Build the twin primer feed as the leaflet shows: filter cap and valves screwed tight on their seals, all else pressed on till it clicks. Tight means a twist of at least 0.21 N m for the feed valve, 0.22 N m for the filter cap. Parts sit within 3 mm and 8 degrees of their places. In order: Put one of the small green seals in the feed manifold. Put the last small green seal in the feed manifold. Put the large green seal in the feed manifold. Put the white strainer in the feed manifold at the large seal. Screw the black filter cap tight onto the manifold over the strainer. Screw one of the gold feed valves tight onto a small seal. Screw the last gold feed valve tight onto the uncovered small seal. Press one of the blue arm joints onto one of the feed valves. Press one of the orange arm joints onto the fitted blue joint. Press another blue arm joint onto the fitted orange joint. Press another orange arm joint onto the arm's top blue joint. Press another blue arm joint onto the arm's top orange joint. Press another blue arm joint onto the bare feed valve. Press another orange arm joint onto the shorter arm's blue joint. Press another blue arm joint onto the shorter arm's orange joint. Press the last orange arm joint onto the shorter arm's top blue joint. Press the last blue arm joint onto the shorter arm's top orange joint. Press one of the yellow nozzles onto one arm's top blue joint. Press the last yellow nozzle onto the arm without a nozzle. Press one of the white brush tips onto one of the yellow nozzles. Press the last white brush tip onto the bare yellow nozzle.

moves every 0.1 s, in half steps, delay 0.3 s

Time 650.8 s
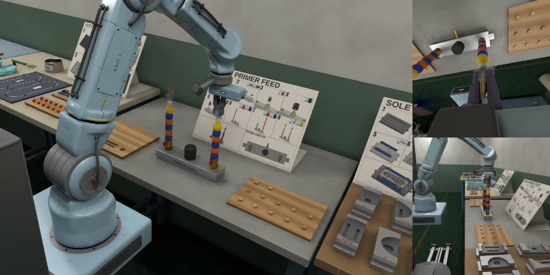C528 R515609490500600500583500445008e463519441

hold
R498500500
R496498502
R496496504
R498490502
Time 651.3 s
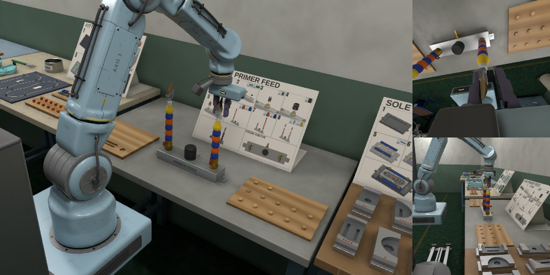C528 R515609490500600500583500445024e463519441

R500482500
R500474500
R500468500
R500460500
R500452500
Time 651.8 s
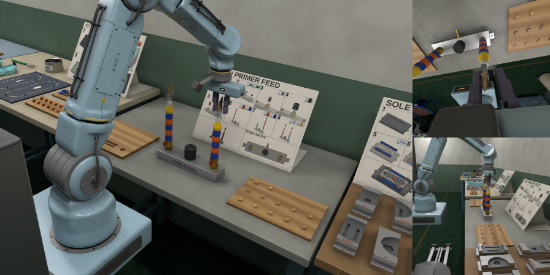C528 R515605490500600500583500445024e462518440

R500446500
R498442496500500500504
R493444485
R488452473500500500510
R482466458
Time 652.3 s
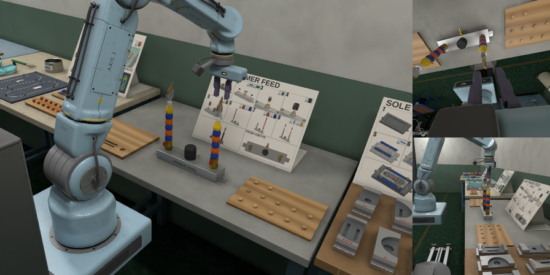C528 R515593490500600500583500445024e459517437

R478478450500500500507
R479484446
R479488446500500500505
R480490452
R482490456498500502504
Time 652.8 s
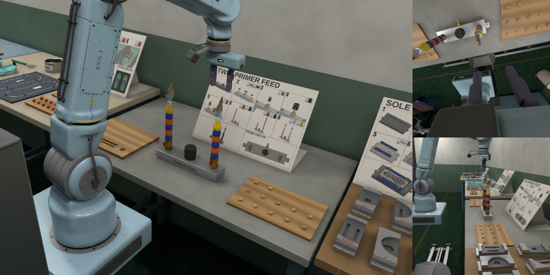C528 R510583478500600501583500445040e450512426

R485492465
R488494473500500500500
R490494481
R493496487
hold
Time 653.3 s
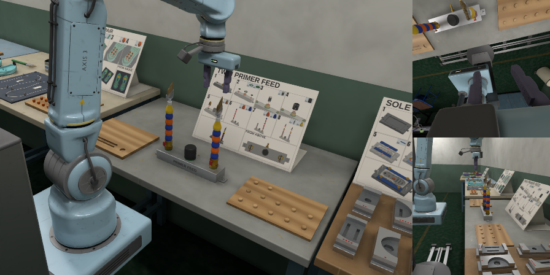C528 R506581468500600500583500445049e445511419

R500500498500500500504
hold
hold
R500500500500500500497
hold
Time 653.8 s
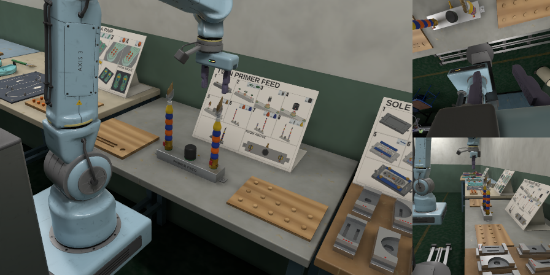C528 R505580466500600500583500445052e442511416

hold
hold
hold
hold
hold
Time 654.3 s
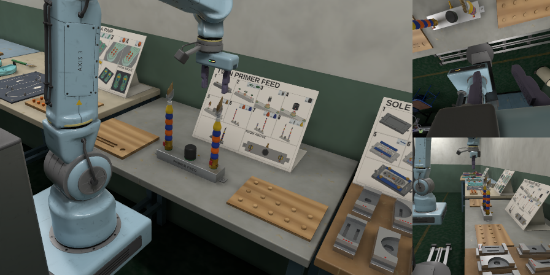C528 R505580466500600500583500445050e442511416

hold
hold
hold
hold
hold
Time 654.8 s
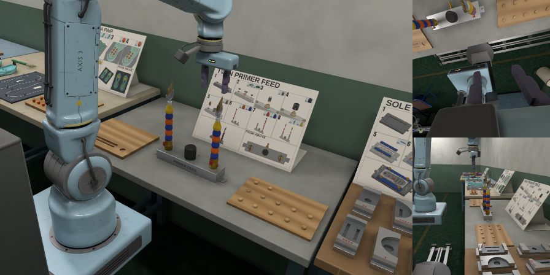C528 R505580466500600500583500445050e442511416

done
